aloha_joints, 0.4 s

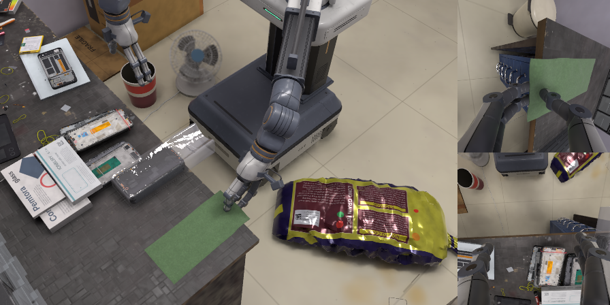R joints -23 103 263 0 -103 -67, 664 90 917, 0 0 -100, 0 100 0, 126, tips 0 -75 146, 12 74 147, -12 74 147. L joints 36 88 190 22 -59 140, 686 532 785, 57 2 -82, 82 2 58, 10, tips 0 18 147, 12 -10 147, -12 -10 147. Torso joints 501. Camera 1068 935 1768, -39 -43 -81, -75 66 1
[0.624, 1.530, 0.190, 0.381, -1.033, 2.435, 0.08, 0.000, 0.018, 0.147, 0.012, -0.010, 0.147, -0.012, -0.010, 0.147, -0.401, 1.793, 0.263, 0.000, -1.794, -1.170, 1.00, 0.000, -0.075, 0.146, 0.012, 0.074, 0.147, -0.012, 0.074, 0.147, 0.501]

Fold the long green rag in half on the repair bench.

[0.628, 1.546, 0.187, 0.377, -1.052, 2.439, 0.00, 0.000, 0.015, 0.146, 0.012, -0.002, 0.147, -0.012, -0.002, 0.147, -0.401, 1.794, 0.263, 0.000, -1.795, -1.170, 1.00, 0.000, -0.075, 0.146, 0.012, 0.074, 0.147, -0.012, 0.074, 0.147, 0.501]
